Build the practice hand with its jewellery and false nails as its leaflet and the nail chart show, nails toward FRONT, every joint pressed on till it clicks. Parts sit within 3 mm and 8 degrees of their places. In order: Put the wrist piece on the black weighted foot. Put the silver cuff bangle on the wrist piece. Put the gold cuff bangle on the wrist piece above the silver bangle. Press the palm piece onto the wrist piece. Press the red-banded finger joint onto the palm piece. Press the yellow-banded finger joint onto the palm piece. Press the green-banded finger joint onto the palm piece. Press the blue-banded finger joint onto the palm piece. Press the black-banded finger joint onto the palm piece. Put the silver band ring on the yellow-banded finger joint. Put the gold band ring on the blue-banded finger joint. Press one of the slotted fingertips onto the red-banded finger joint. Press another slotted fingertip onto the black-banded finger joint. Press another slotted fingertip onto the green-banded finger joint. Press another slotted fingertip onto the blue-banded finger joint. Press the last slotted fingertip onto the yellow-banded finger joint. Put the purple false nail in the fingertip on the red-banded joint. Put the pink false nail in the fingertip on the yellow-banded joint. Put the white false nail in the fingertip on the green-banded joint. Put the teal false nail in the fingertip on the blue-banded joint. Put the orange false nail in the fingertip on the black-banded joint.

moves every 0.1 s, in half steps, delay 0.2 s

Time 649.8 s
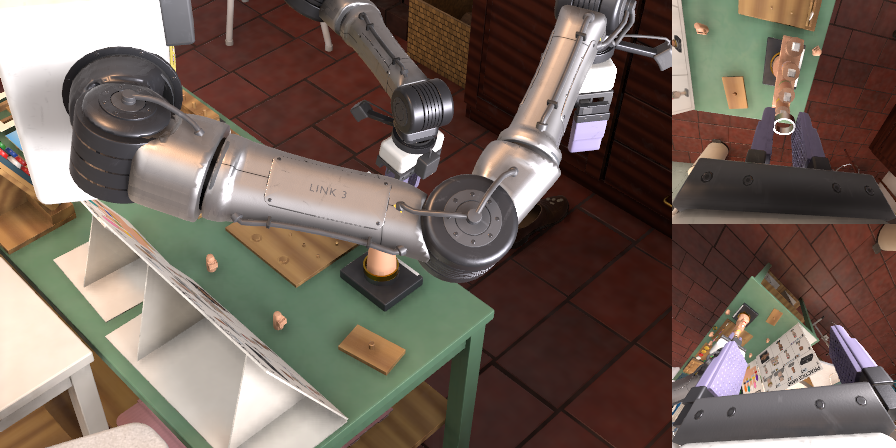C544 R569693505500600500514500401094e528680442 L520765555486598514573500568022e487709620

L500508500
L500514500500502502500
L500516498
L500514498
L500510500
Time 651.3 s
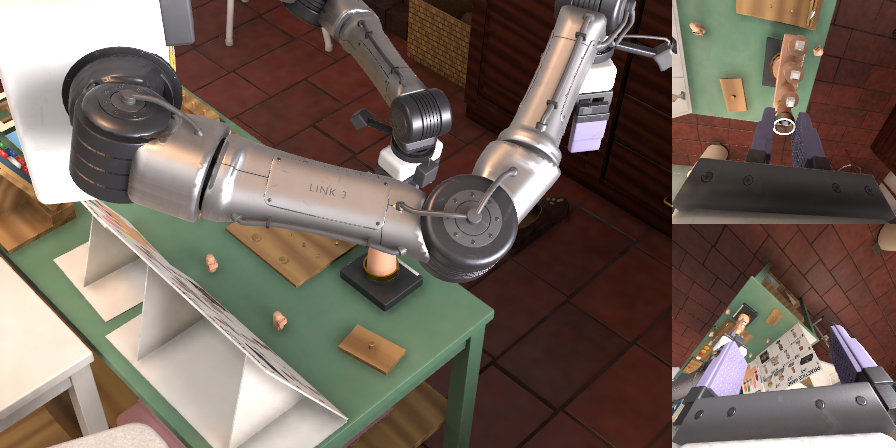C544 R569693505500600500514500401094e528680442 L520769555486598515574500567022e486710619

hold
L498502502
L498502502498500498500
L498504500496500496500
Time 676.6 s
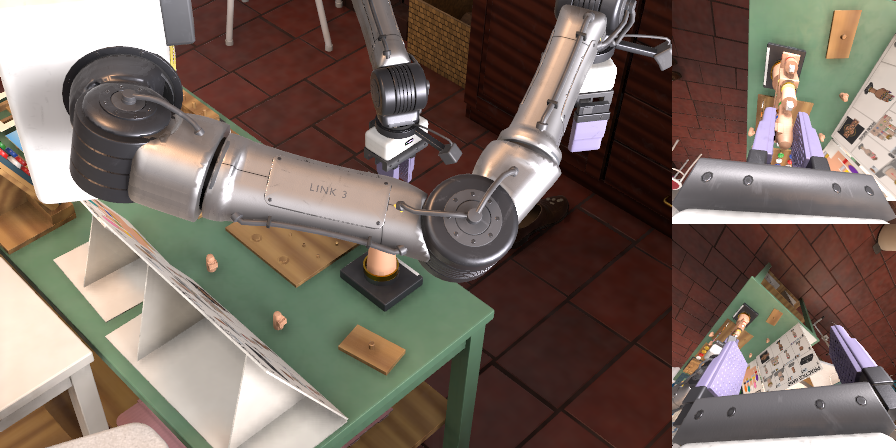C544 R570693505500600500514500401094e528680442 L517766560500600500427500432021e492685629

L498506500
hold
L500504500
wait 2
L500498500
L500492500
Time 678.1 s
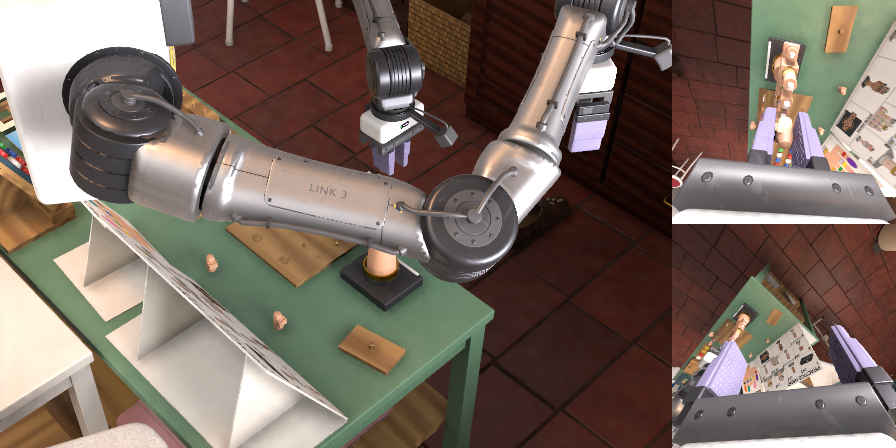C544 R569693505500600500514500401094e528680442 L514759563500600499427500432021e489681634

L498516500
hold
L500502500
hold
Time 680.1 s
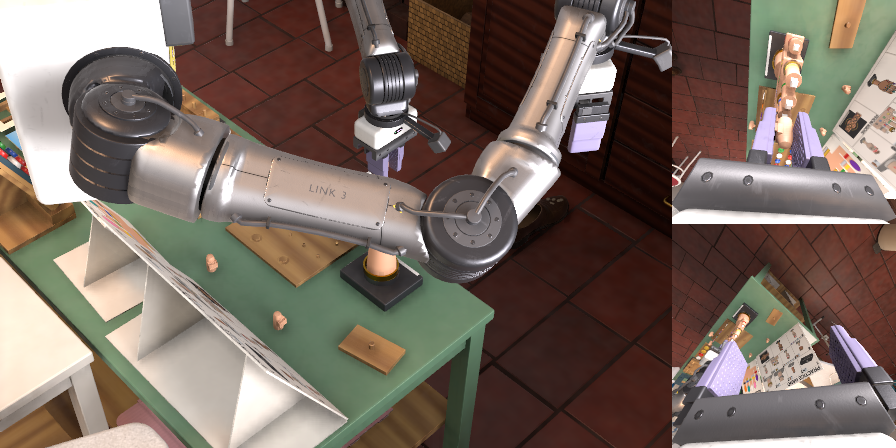C544 R569693505500600500514500401094e528680442 L513762564500600500428500431021e489683634

hold
hold
L500502502500498500500
L498506502502498500500
L498510502
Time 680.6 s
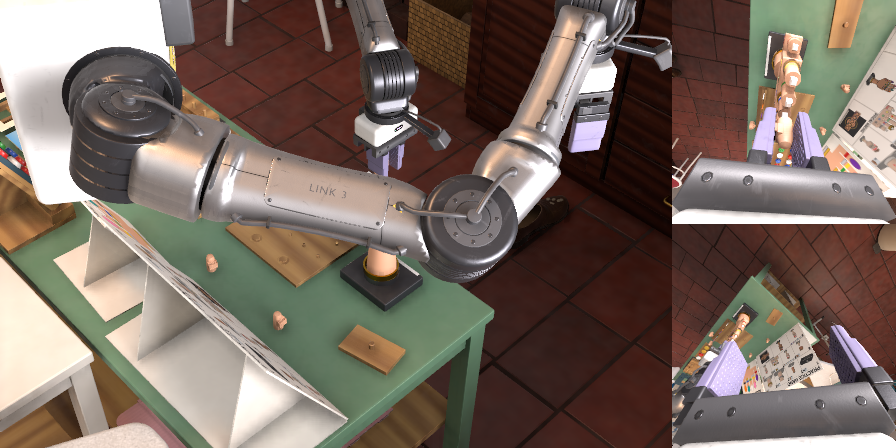C544 R569693505500600500514500401094e528680442 L513762564500600500427500432021e489683634

L498510500
L498508500
L500508500
hold
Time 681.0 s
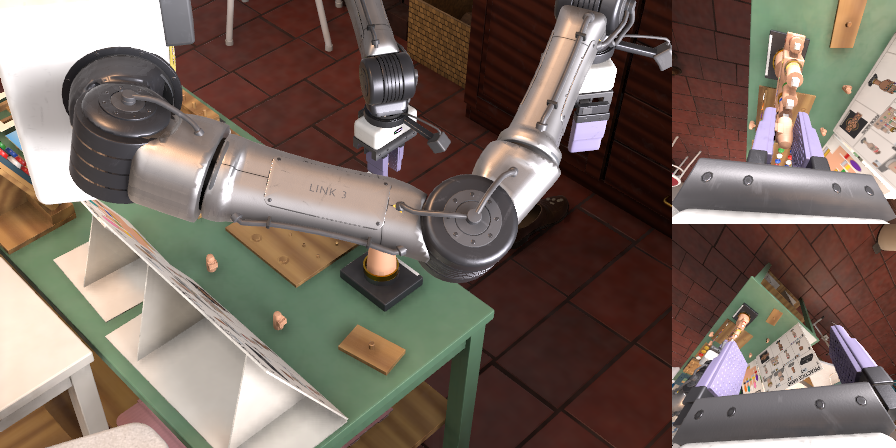C544 R569693505500600500514500401094e528680442 L513764565500600500428500431021e489684634

hold
hold
L500502500
L500506500
L500510500
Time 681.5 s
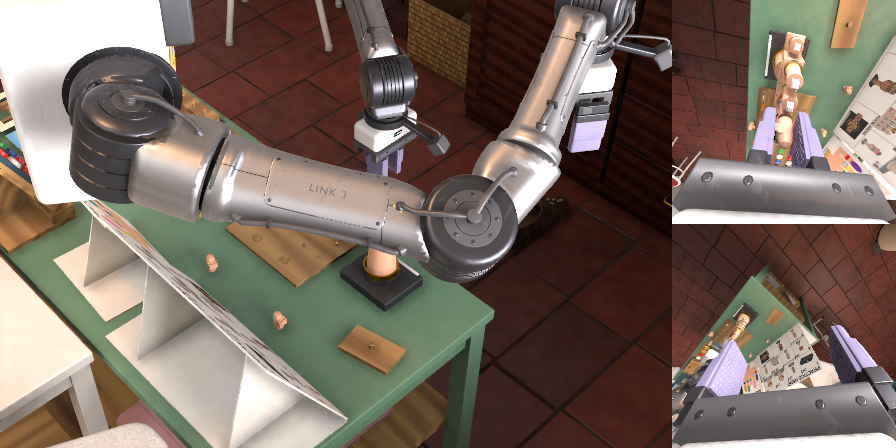C544 R569693505500600500514500401094e528680442 L513765564500600500428500431021e489684634

L500512500
L498510500
L498510500
L498512500
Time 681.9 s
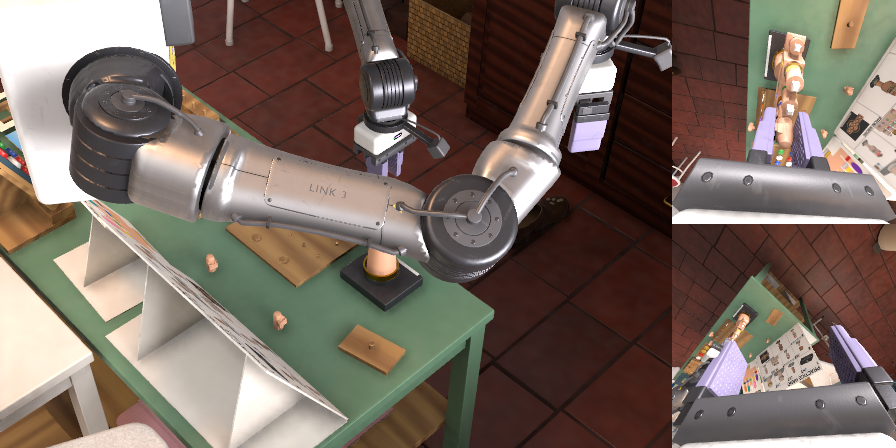C544 R569693505500600500514500401094e528680442 L513767564500600500428500431021e489685633

hold
hold
L498506500
L498504500
hold
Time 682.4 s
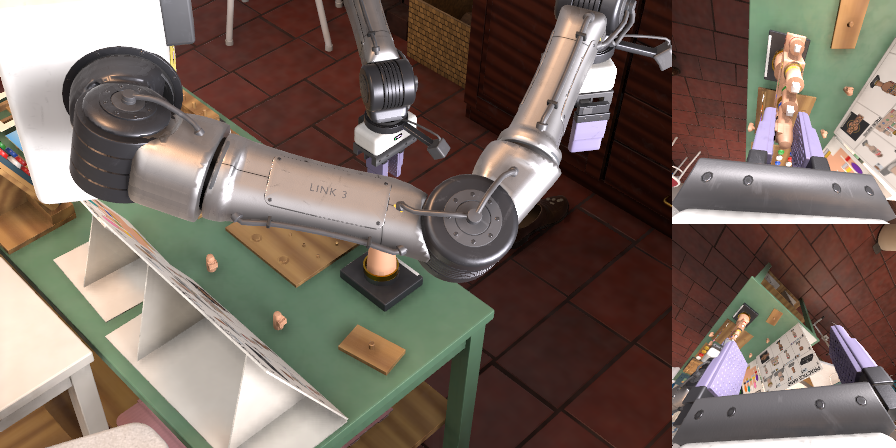C544 R570693505500600500514500401094e528680442 L513767564500600500428500431021e489685633

L500502500
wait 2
L500496500
L500488500
L500482500
L502480500
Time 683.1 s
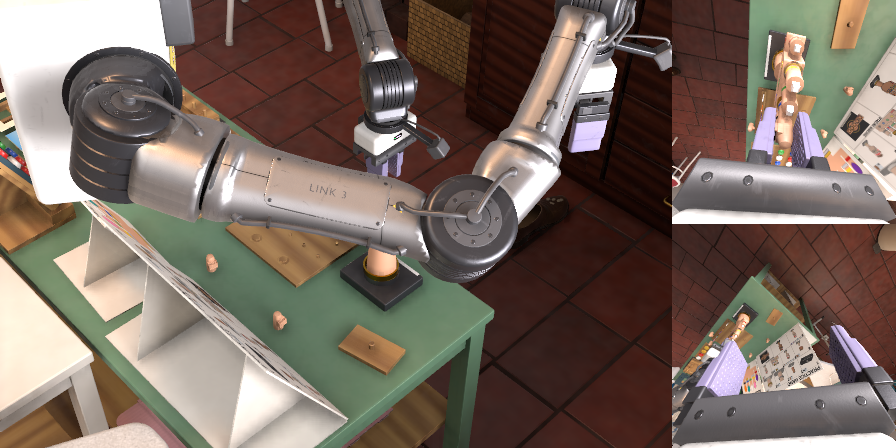C544 R569693505500600500514500401094e528680442 L513766564500600500428500431021e489685634

L507472491
L518466480
L536476462
L545494451498500500500
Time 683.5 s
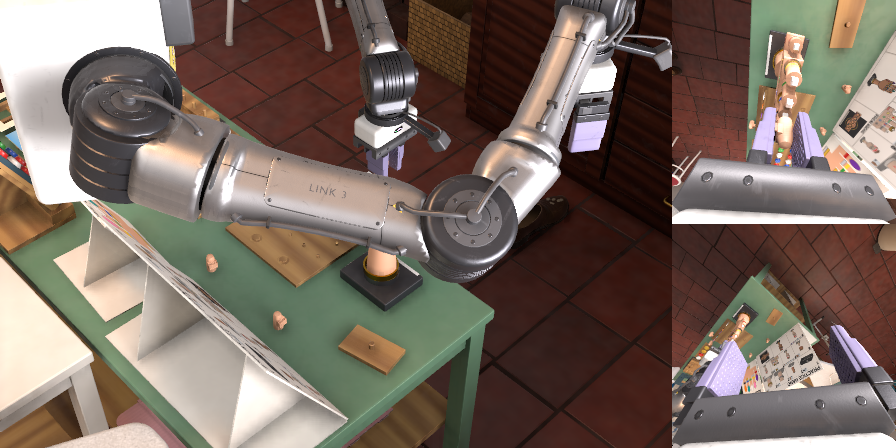C544 R569693505500600500514500401094e528680442 L514761563500600500428500431021e490682633

L532514463
L513524485
L502520498
hold
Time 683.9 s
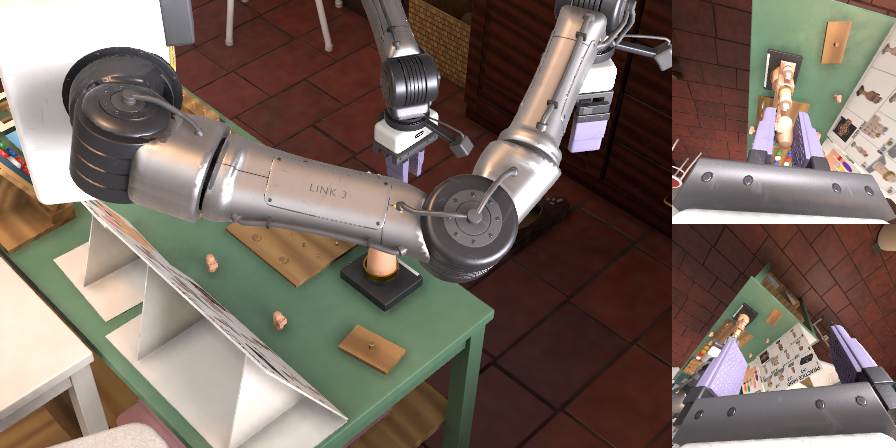C544 R570693505500600500514500401094e528680442 L521761556500600500428499431021e495684626

hold
hold
L498504502
L496510502502500500500
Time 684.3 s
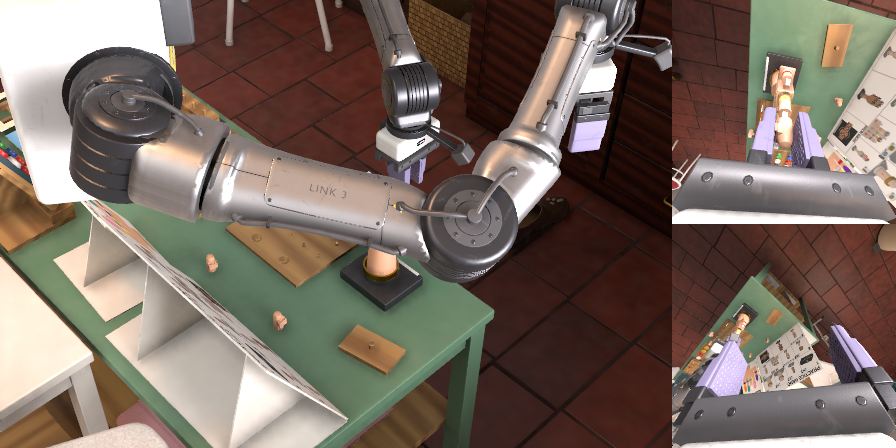C544 R569693505500600500514500401094e528680442 L521762555500600499428500431021e495684626

L496512502
L498512500
L500510500
L500510500
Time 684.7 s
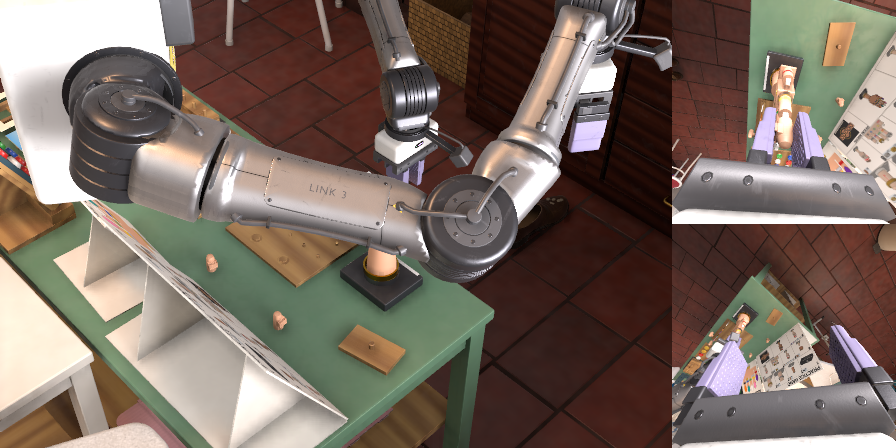C544 R569693505500600500514500401094e528680442 L521764556500600500428500431021e495686625

L498508500e502498498
hold
hold
hold
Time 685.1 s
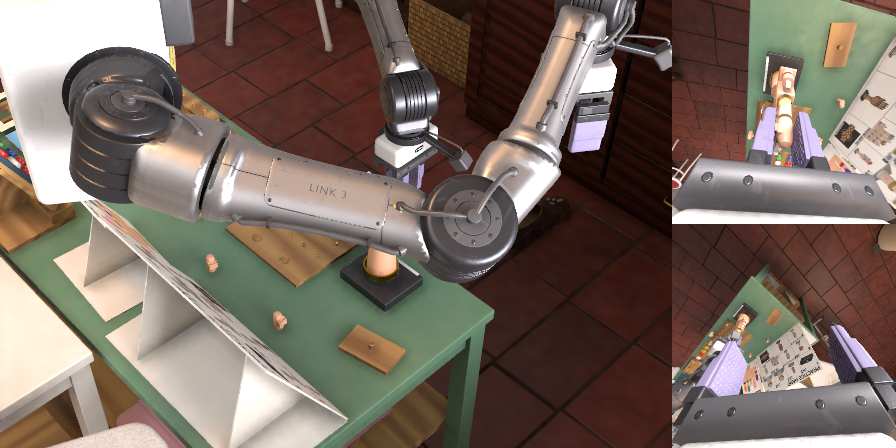C544 R569693505500600500514500401094e528680442 L521766556500600500428500431021e495686625

L500502500
L500506500
L500510500
L500510500
L498510500
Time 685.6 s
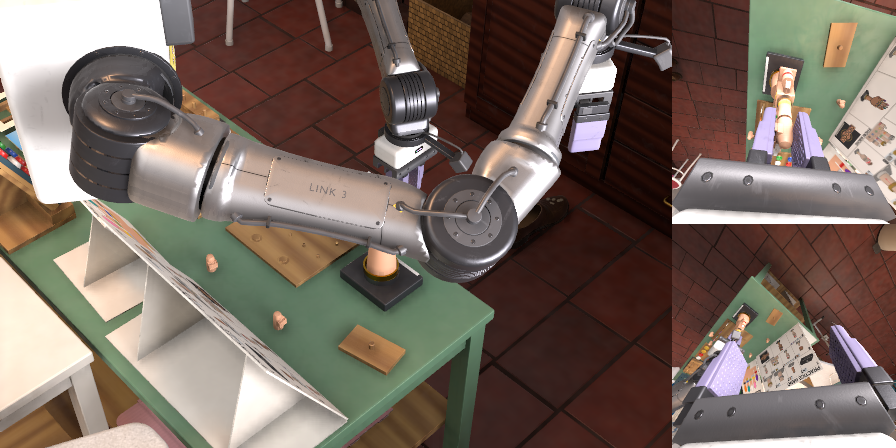C544 R569693505500600500514500401094e528680442 L521767556500600500428500431021e495686625

L496514500
L496516500
hold
L496514502
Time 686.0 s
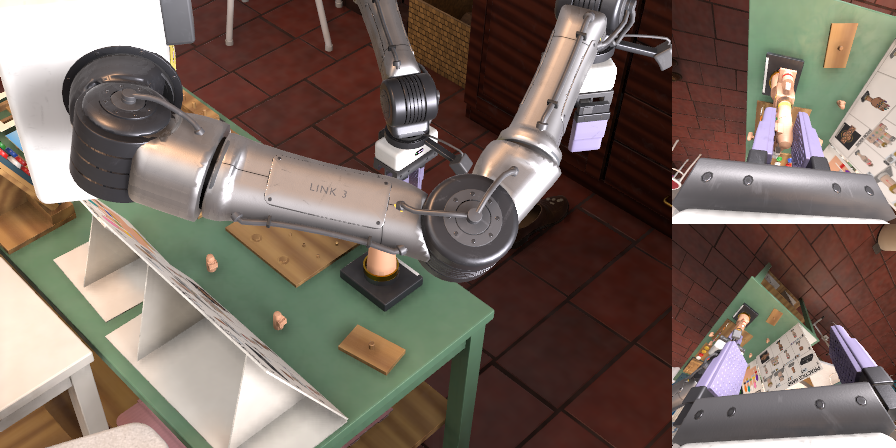C544 R570693505500600500514500401094e528680442 L521767555500600500428500431021e495687624

L496510502
L496508502
L498508500
L498506500
hold
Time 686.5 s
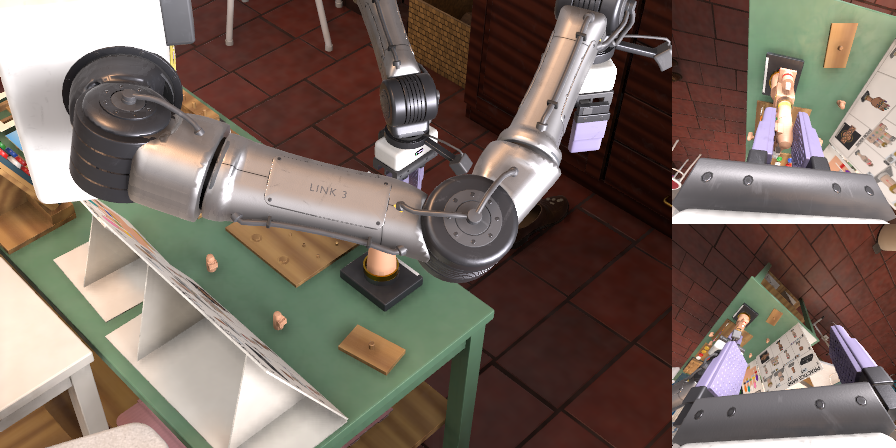C544 R570693505500600500514500401094e528680442 L521767555500600500428500431021e495687624

hold
L498500500
L498494500
L500488500
L500482502
L498472502
L491464509
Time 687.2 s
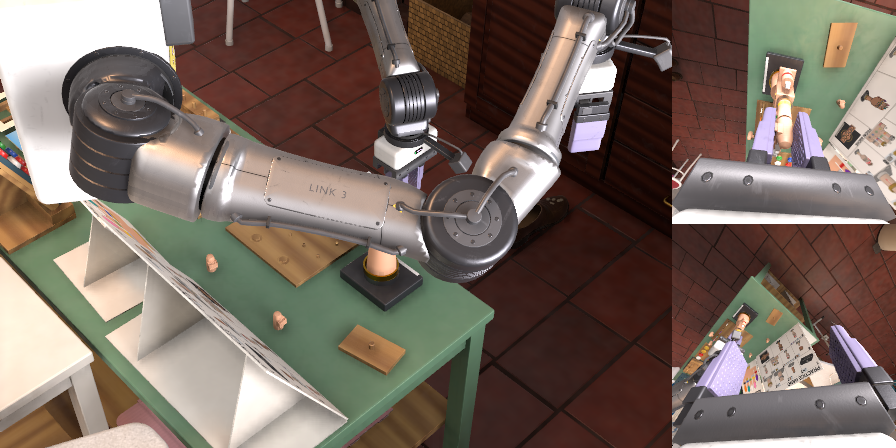C544 R569693505500600500514500401094e528680442 L521765555500600500428500431021e495685625

L473468529
L455482551
L448502559
L455518551
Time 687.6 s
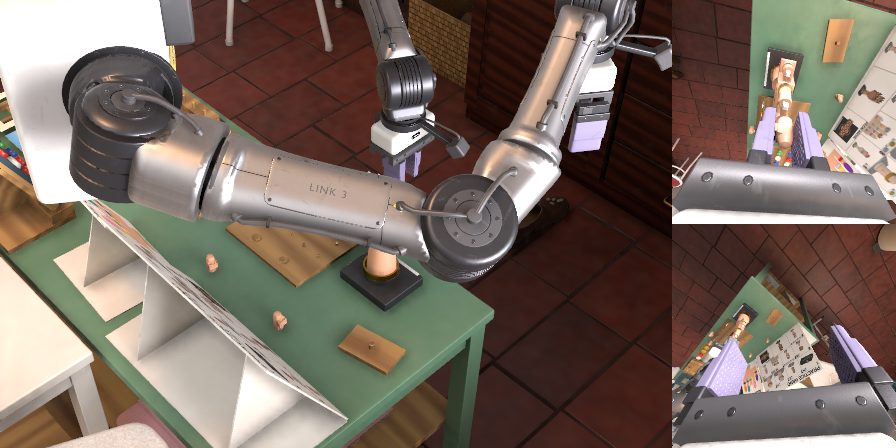C544 R570693505500600500514500401094e528680442 L517759560500600500428500431021e491681632

L473528529
L491530511
L500520502
hold
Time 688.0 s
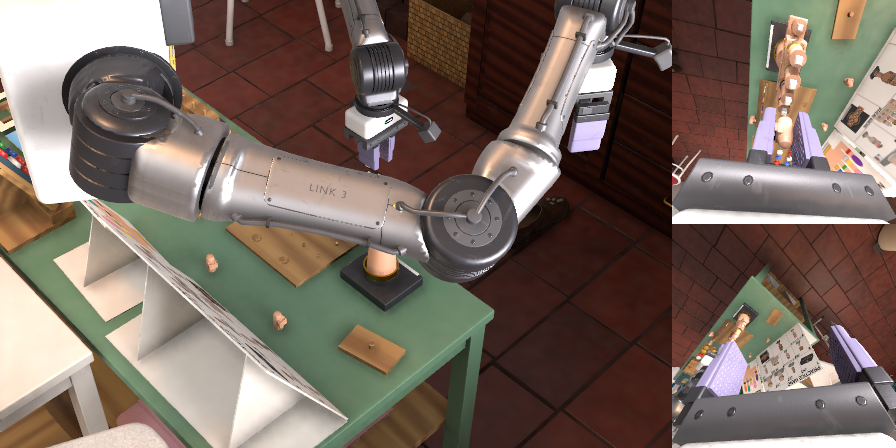C544 R569693505500600500514500401094e528680442 L509763568500600500428500431021e485683638

hold
hold
L498504500498500500500
L498508502
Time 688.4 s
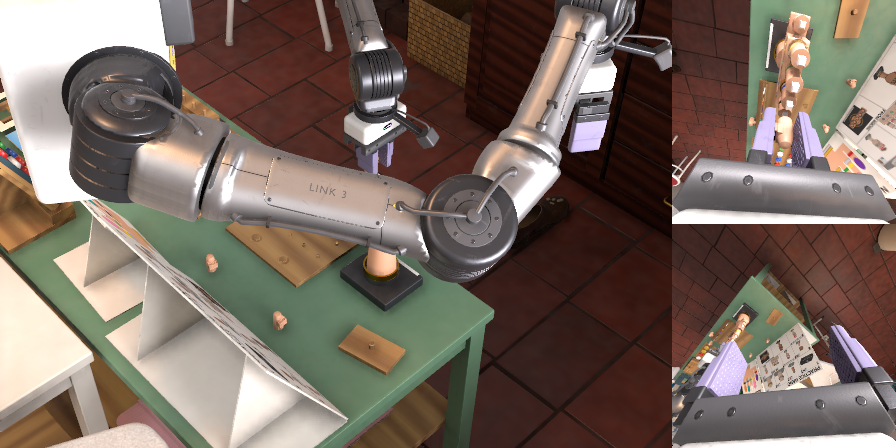C544 R569693505500600500514500401094e528680442 L509765569500600500428500431021e485684638

L498510502
L500508500
L500508500
L500508500
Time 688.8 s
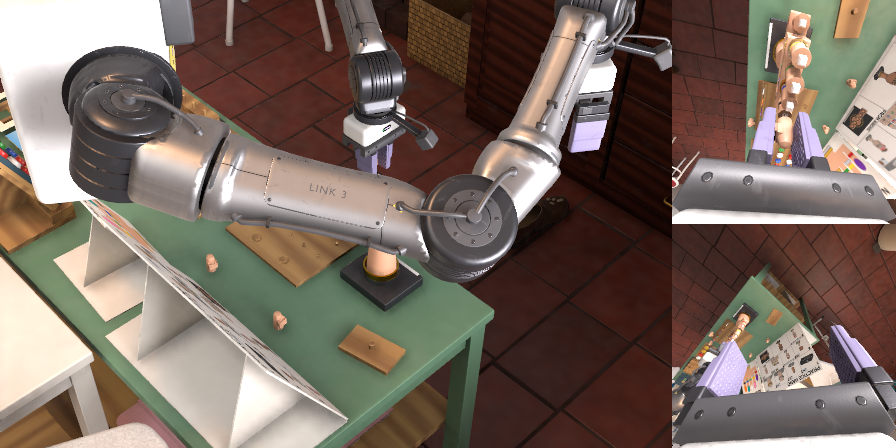C544 R569693505500600500514500401094e528680442 L509766569500600500428500431021e485685638

hold
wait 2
L500504500
L500508500
L500510500
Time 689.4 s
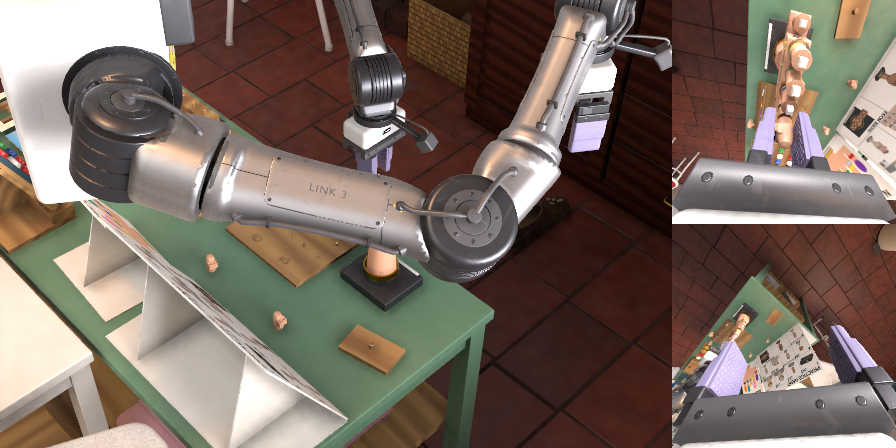C544 R569693505500600500514500401094e528680442 L509767569500600499428500431021e485685638

L498512500
L498514500
L498518500
L496518500
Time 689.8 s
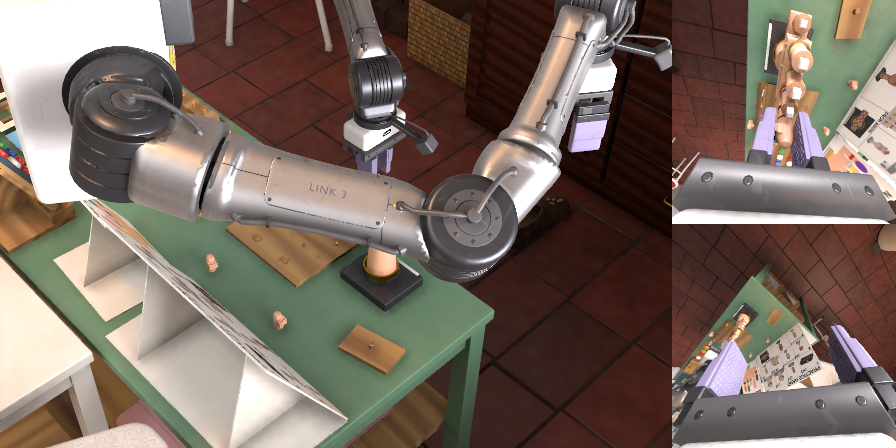C544 R570693505500600500514500401094e528680442 L509769569500600499428500431021e485686637

hold
L496512500
L498508500
L498506500
L500504500
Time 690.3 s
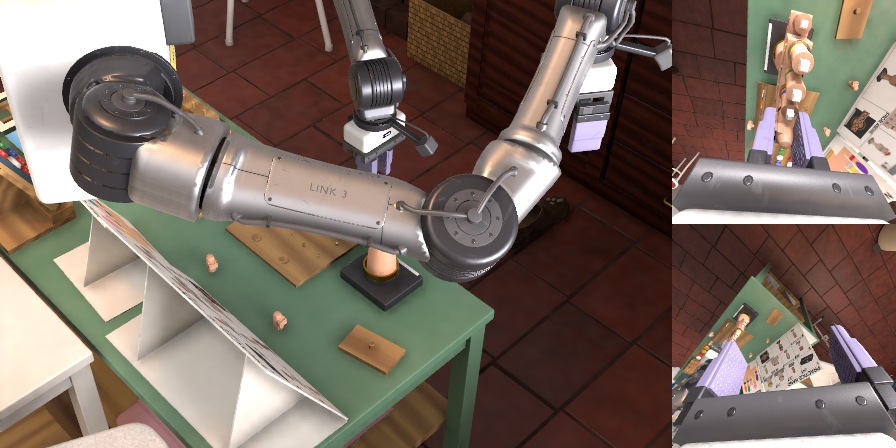C544 R570693505500600500514500401094e528680442 L509769569500600500428500431021e485686637

hold
hold
L500496500
L498488500
L500478500
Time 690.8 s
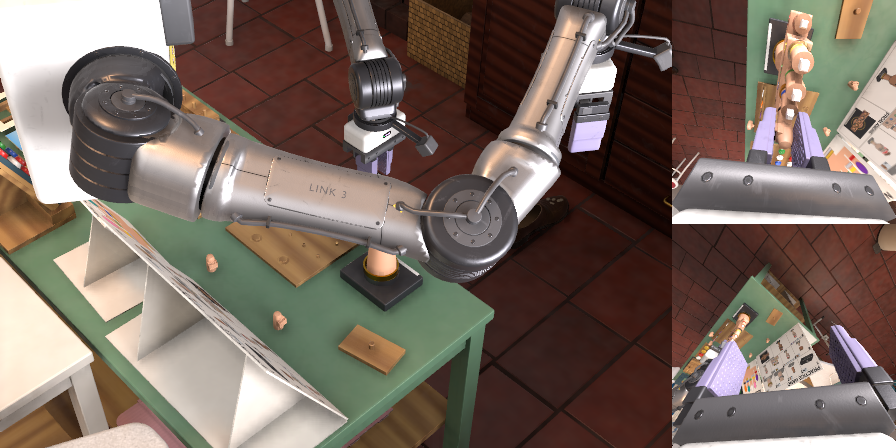C544 R569693505500600500514500401094e528680442 L509769569500600500428500431021e485686637

L502470500
L504468498
L505472493
L515474484
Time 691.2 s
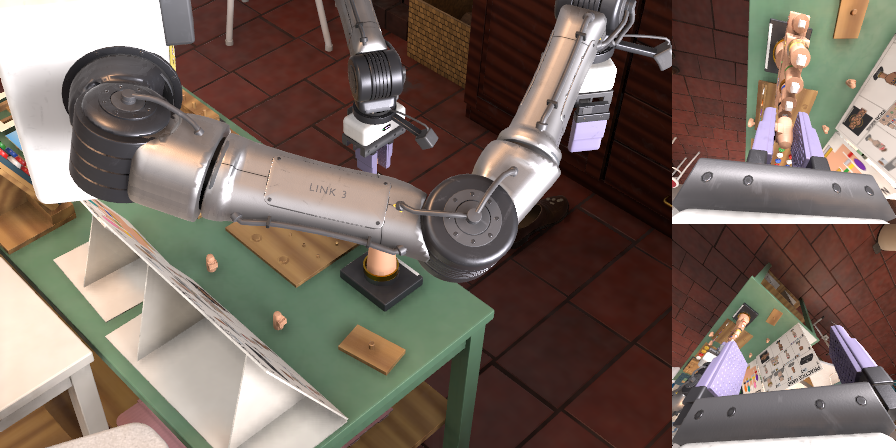C544 R569693505500600500514500401094e528680442 L509764569500600499428500431021e485683638

L526478473
L534482462
L540486458
L542494456
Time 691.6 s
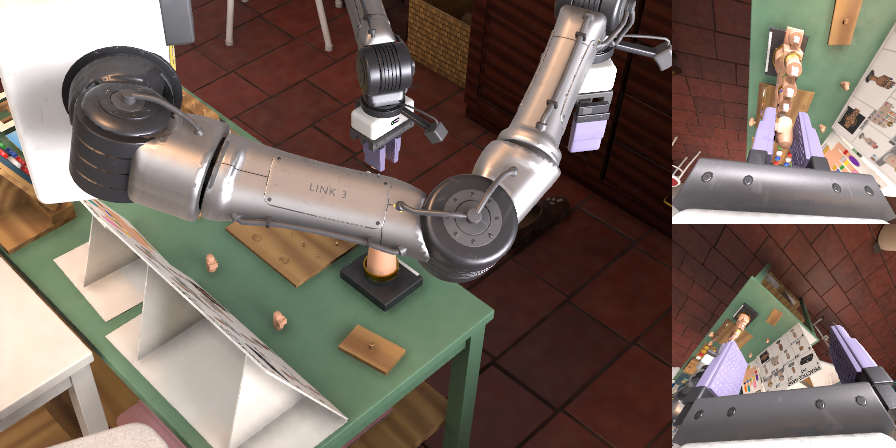C544 R569693505500600500514500401094e528680442 L514759563500600500428500431021e489682634

L538506458e534502454
L532518463
L529526469
L522534476
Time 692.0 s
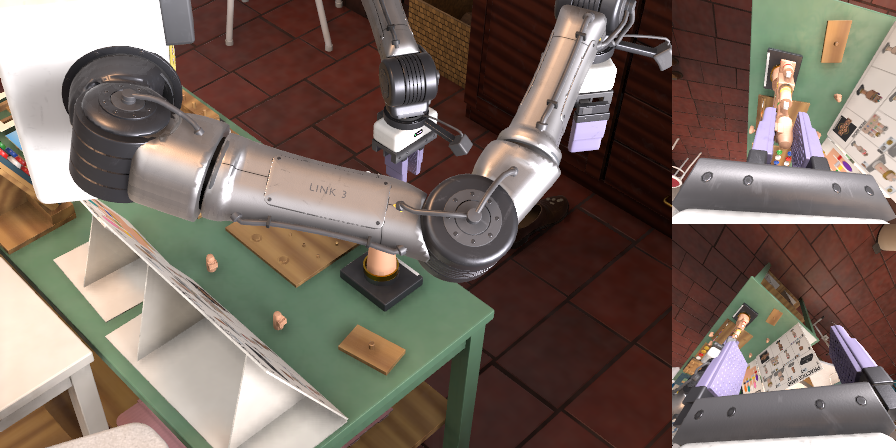C544 R569693505500600500514500401094e528679442 L522760555500600500428500431021e496682625

L514542483
L507546491
L500546498
L498542500
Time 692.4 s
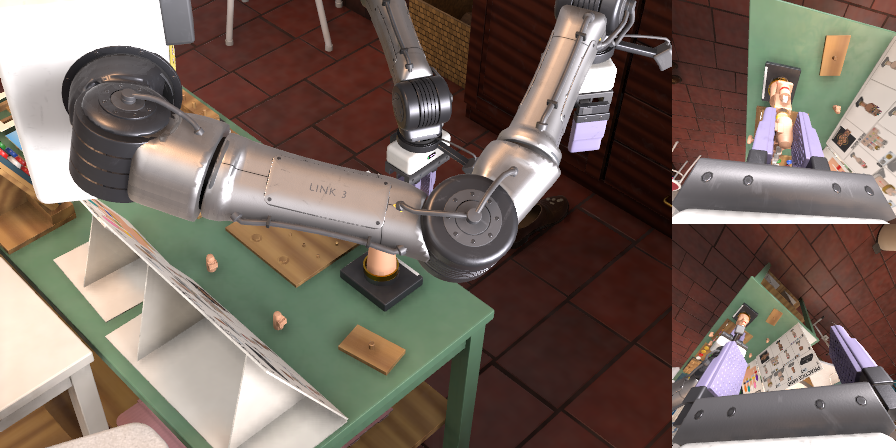C544 R569693505500600500514500401094e528680442 L525768551500600500428499431021e498688619

L500536500
L502520500
L500506500
hold
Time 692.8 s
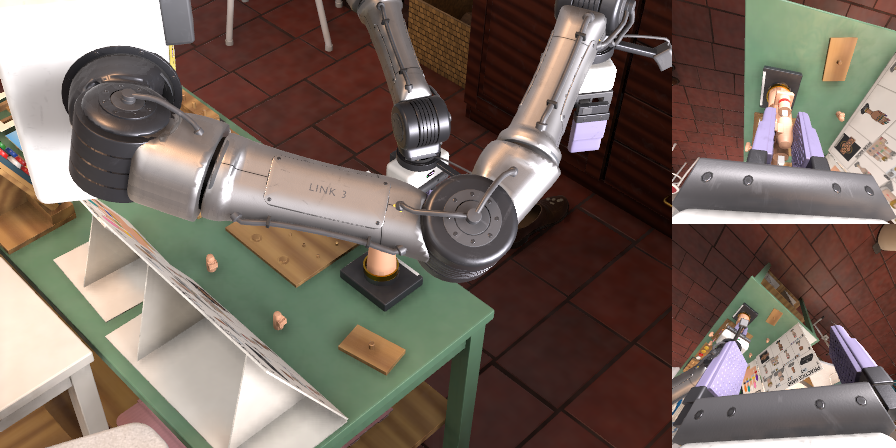C544 R569693505500600500514500401094e528680442 L525776551500600500428500431021e497692618

hold
L498504500502500500500
L498508500
L498510500
L498510502
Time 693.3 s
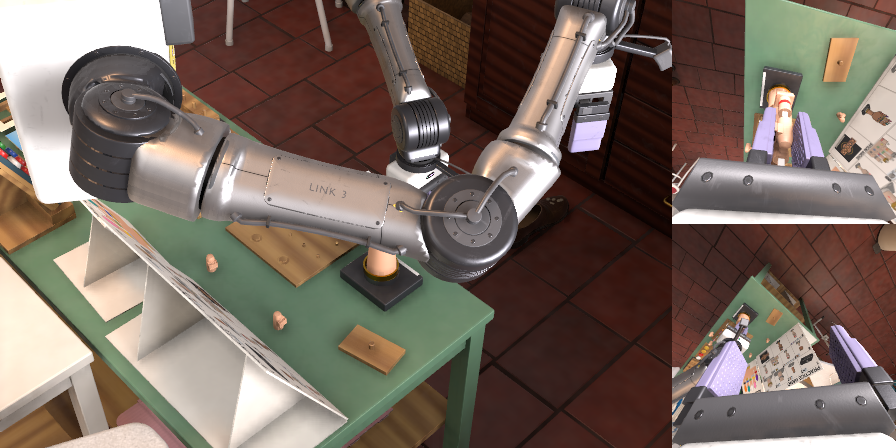C544 R569693505500600500514500401094e528680442 L525776551500600500427500431021e497692617

L498510502
L500510500
hold
hold
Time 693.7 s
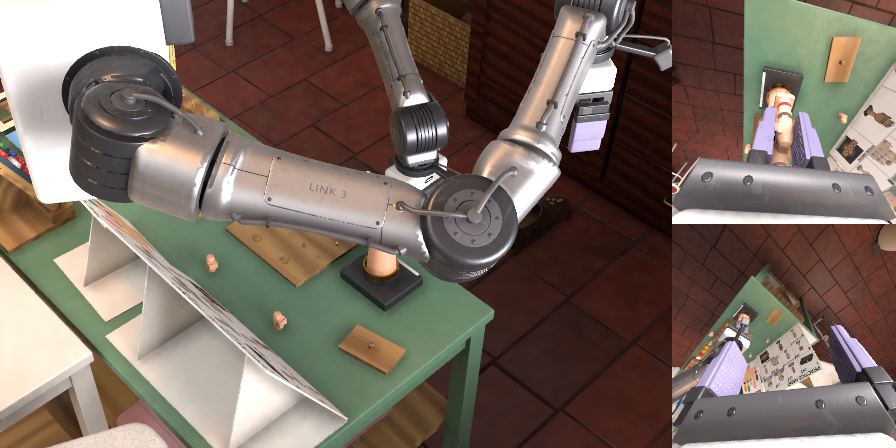C544 R569693505500600500514500401094e528680442 L525778551500600500428500431021e497693617

hold
L498506500
L498508500
L498512500
L498516500
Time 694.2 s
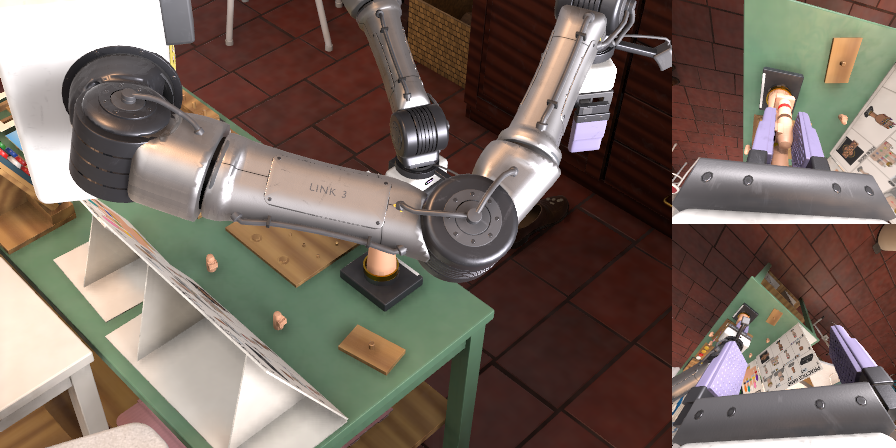C544 R570693505500600500514500401094e528680442 L525779551500600500428500431021e497694617

L496518500
L496520500
L496516502
L494516503
